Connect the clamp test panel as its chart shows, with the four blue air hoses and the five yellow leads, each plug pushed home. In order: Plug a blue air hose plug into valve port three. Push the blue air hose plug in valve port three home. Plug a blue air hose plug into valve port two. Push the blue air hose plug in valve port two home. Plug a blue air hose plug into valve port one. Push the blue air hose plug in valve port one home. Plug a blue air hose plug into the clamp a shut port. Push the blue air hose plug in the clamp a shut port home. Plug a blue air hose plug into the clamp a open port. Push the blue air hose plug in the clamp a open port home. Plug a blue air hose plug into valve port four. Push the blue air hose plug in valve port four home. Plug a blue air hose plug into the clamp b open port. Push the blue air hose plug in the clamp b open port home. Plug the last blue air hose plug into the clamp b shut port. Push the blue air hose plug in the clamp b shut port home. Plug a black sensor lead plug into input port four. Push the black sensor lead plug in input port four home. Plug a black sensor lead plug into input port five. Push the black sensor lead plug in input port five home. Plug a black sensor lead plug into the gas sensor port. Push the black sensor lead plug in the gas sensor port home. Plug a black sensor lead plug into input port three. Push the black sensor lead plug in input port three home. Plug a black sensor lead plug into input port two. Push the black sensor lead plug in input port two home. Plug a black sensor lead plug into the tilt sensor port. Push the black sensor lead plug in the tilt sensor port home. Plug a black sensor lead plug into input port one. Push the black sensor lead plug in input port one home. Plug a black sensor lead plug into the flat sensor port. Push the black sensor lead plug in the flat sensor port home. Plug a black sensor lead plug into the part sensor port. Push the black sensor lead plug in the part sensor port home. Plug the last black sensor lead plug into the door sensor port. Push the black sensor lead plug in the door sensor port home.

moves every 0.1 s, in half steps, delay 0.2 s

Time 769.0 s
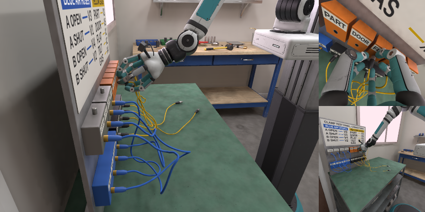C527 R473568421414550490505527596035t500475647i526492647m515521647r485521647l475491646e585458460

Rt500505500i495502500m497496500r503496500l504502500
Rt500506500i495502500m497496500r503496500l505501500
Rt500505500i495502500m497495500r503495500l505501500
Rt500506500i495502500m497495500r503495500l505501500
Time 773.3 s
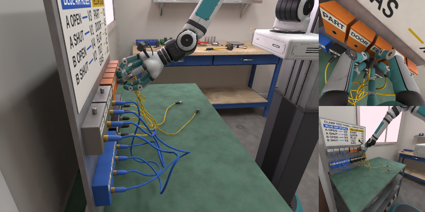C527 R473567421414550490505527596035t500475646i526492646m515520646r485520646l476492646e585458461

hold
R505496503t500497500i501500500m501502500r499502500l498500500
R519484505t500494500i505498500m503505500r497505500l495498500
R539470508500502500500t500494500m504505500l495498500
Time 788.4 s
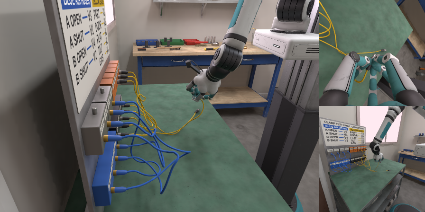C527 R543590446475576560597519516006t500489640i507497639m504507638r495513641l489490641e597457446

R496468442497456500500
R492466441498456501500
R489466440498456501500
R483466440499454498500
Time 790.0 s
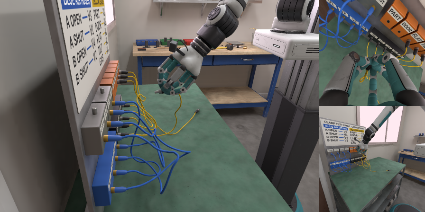C527 R505566399437577493512519597006t500489640i507497639m504507638r495513641l489490641e602447453

R419502487
R434504493
R453502499
R476500501
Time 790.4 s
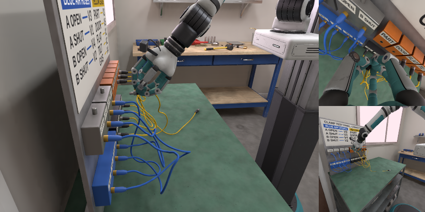C527 R486566395437577492511519598006t500489640i507497639m504507638r495513641l489490641e593457452

R493498501
hold
hold
hold
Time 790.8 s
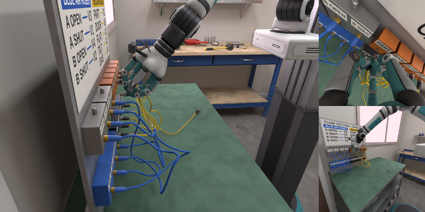C527 R481566394437577492511519597006t500489640i507497639m504507638r495513641l489490641e589461451

hold
hold
hold
hold
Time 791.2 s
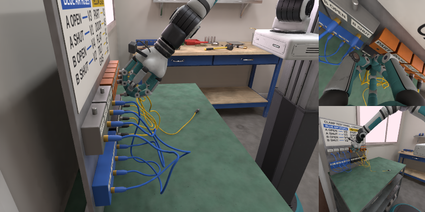C527 R481566394437577492511519597006t500489640i507497639m504507638r495513641l489490641e589461451

hold
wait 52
R492496499498498501500
R483494498
R482496499500498503500
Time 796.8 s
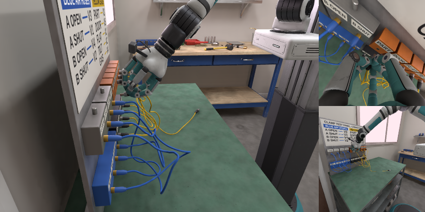C527 R481566394437577492511520597006t500489640i507497639m504507638r495513641l489490641e589461451

R487496500
R494498502498500501500
hold
R500498503
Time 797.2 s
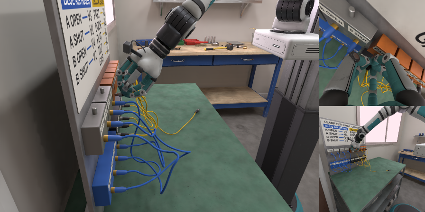C527 R477566393436576490509520597006t500489640i507497639m504507638r495513641l489490641e588464451

hold
R500498503
R500498503
Rl521515482
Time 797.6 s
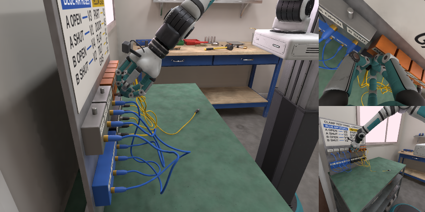C527 R477566393436576490510521597006t500489640i507497639m504507638r495513641l489490641e587464451

hold
R501498502
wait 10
R498498501
R497498502
R497498502
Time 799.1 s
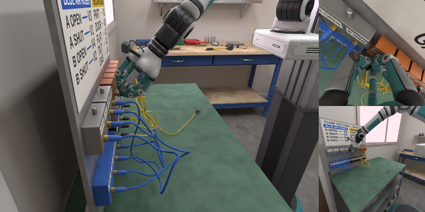C527 R476566393436576490510521597006t500489640i507497639m504507638r495513641l489490641e587465451

R497496502500500503500
R498496501499500508500
R498494501500500516500
R500494503498500520500
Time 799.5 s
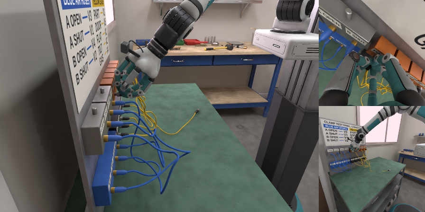C527 R476566393435576490510521597006t500489640i507497639m504507638r495513641l489490641e587465451

R502496503497500522500
R504498502496500524500
R503498500497500525500
R501496502497500525500
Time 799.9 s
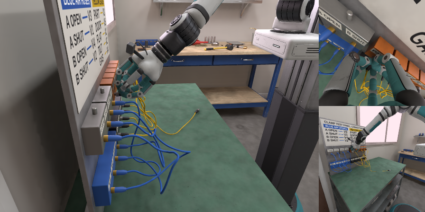C527 R475566393426567490507523597006t500489640i507497639m504506638r495513642l489490641e588464450

R501496502498500520500m490485487
hold
hold
R500494503500500503500
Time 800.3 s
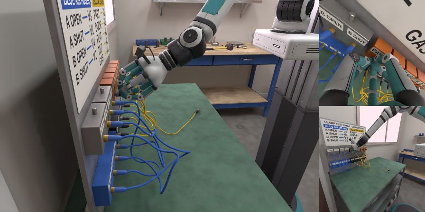C527 R476566393416554488503526597006t500489640i507497639m503506638r495513642l489490641e589465449

hold
hold
hold
hold
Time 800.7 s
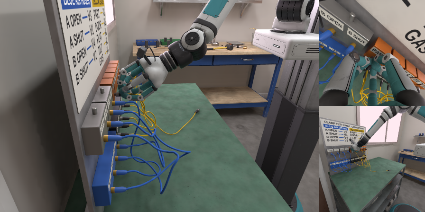C527 R476566393416552488502526597005t500489640i507497639m503506638r495513642l489490641e589465448

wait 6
R498492501t500510493i486505489m492487489r510480484l519514485
R501488502t500504497i493503495m496493495r505486491l512511491
R500486503t500499501i501501500m501499500r501493496l504508497
R500488503t500497502i503500502m502501502r500495498l503505498
Rt500496502i505500503m504504503r499497499l500503500
Rt500492504i509498505m507509506r495502503l493501503
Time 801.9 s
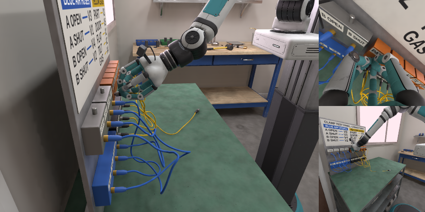C527 R476565393416552488502526597007t500488641i508496639m503506638r494515643l489491642e589465449

R510502503498502501500t500487504i515496505m510514506r491509504l486497505
R518504504497504502500t500487503i515496504m510514505r490511504l483496505
R512510503498504504500r490510503l483497504
R504514502500504503500t500502500i500500501m500500501r498501501l497501502
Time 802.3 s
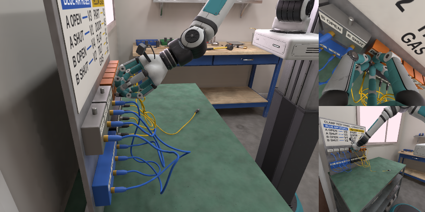C527 R476564393415552488503526596021t500480645i517494644m510514644r491515644l485493643e589464449

R501512502r502497501l503502501
R504504502t500504500r503496500
Rt500504500i496501500m497496500r503496500l507502499
Rt500504500i496501500m497496500r504495499l507502499
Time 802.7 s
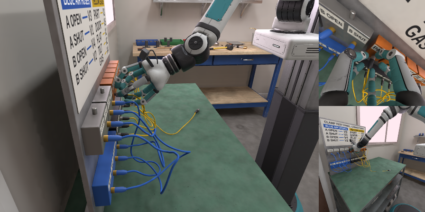C527 R477567393414550490505527596036t500475646i524492646m515521647r484522647l473492647e589466447

Ri496501500m497496500l506502499
Rt500504500i496502500m497496500r503496500l505501500
Rt500504500i496502500m497496500r503496500l505501500
Ri495502500m497496500l505501500
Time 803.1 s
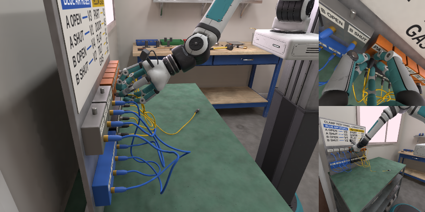C527 R477567393414550490505527596025t500479646i520493646m512516647r488517646l481494647e589466447

Rt500504501i495501500m497495500r500499500l501500500
Rt500504501i495501500m497495500
Rt500504500i495501500m497495500
Rt500506499i495502499m499499499
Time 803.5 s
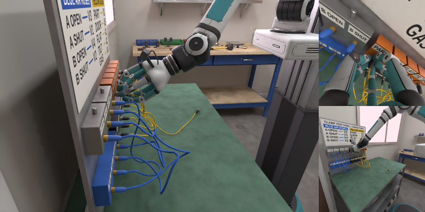C527 R477567393414550490505527596017t500483646i515495647m509512647r490515647l484494647e589466447

Rt500506500i495502500l500501499
Rt500501499i498501499m498496498r502498499l503502498
R500500503t500510493i485504490m489484489r511486490l517506490
R495500504t500519486i472508478m481473477r518475479l529510480
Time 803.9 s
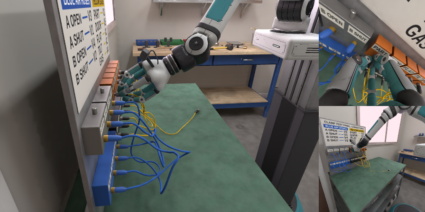C527 R477567393414550490505527596013t500488647i512496647m507511647r489515647l483494647e589466447

R492500503t500525481i466511469m478468468r522470471l536512471
R490502503r521471473l534513472
R488504504r520472474l533514473
R487506505t500523483m480470470l532514473
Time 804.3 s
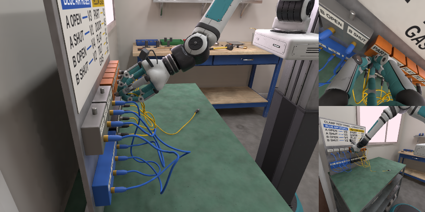C527 R477567393414550490505527596008t500490645i510497646m505508646r491512645l486494646e589466447

R484506505
R481508505
R484508505
R487510505m479470469r520472473l533513472
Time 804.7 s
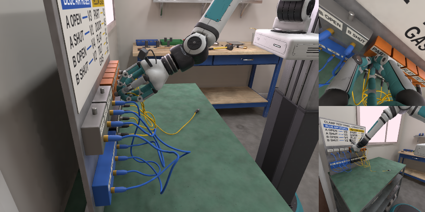C527 R476567393414550490505527596007t500490645i509497646m505508646r491512645l486494646e588467447

hold
R485512504
hold
hold
